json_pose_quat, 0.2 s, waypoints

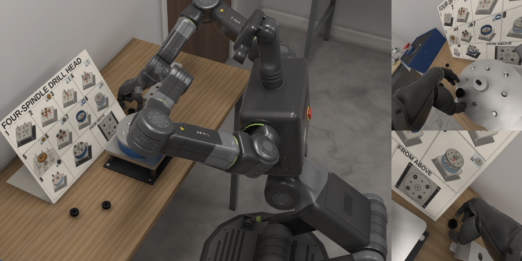R 544 -114 28, 0 1 -100, 99 -17 0, 24, tips 15 20 124, 15 74 126, 7 43 74, -10 40 66, -22 39 59. L 407 120 135, 0 0 -100, -77 -64 0, 53, tips 15 -14 125, 24 -82 125, 6 -82 125, -10 -40 66, -22 -40 59. Camera -45 1357 1391, 17 -71 -68, -97 -23 0
{"right": {"position": [0.544, -0.114, 0.028], "rotation": [0.001, -0.765, -0.644, -0.003], "gripper": 0.024, "thumb": [0.015, 0.020, 0.124], "index": [0.015, 0.074, 0.126], "middle": [0.007, 0.043, 0.074], "ring": [-0.010, 0.040, 0.066], "little": [-0.022, 0.039, 0.059]}, "left": {"position": [0.407, 0.120, 0.135], "rotation": [0.002, -0.906, 0.422, 0.000], "gripper": 0.053, "thumb": [0.015, -0.014, 0.125], "index": [0.024, -0.082, 0.125], "middle": [0.006, -0.082, 0.125], "ring": [-0.010, -0.040, 0.066], "little": [-0.022, -0.040, 0.059]}}

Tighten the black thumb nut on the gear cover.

{"right": {"position": [0.544, -0.114, 0.027], "rotation": [0.002, -0.768, -0.641, 0.002], "thumb": [0.015, 0.019, 0.124], "index": [0.015, 0.075, 0.126], "ring": [-0.010, 0.041, 0.065]}, "left": {"position": [0.407, 0.120, 0.129], "rotation": [0.002, -0.906, 0.424, 0.000], "gripper": 0.045, "thumb": [0.015, -0.015, 0.124], "index": [0.024, -0.081, 0.125], "middle": [0.006, -0.080, 0.125], "little": [-0.021, -0.039, 0.058]}}
